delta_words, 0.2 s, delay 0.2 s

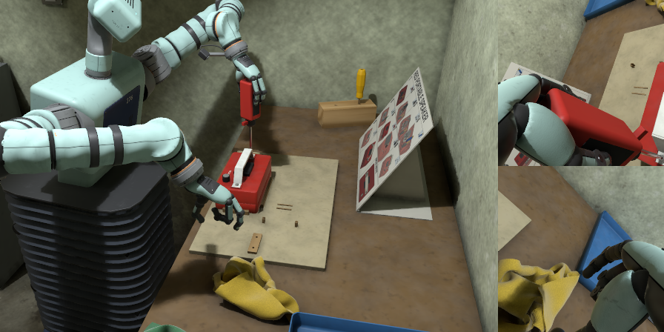R -69 597 793, 0 100 0, 95 0 -33, 42, tips 13 2 98, 13 76 99, 6 36 62. L -2 512 1233, 7 100 3, -72 3 70, 37, tips 13 -13 105, 20 -62 105, 6 -62 106. Base. Camera 769, -1 50 86, 100 1 0

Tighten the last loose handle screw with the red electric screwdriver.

R right 0 tipaway 0 close 1t500500500i500500500m500501500 L left 1 down 5 tipaway 0 close 15t501480496i499510498m499510497
